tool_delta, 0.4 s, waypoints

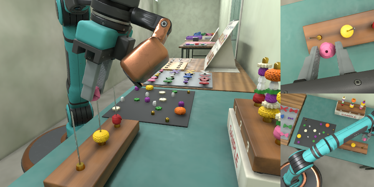R -91 107 347, -35 93 12, 30 0 95, 28. Camera 301, -1 32 95, 100 4 0

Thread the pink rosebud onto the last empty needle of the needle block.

R506478503501500500497
